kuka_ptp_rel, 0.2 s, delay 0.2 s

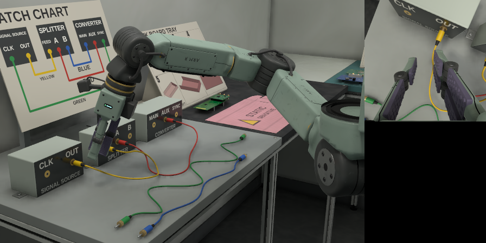R joints 59 104 -72 107 -85 86 41, 762 -3 98, 36 7 -93, 19 -98 0, 28. Torso joints 571. Camera 233 886 489, 33 -89 -31, -94 -35 0

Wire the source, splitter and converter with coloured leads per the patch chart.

PTP_REL {A1 1.70, A2 -1.43, A3 2.06, A4 3.54, A5 1.93, A6 -0.53, A7 -5.73}
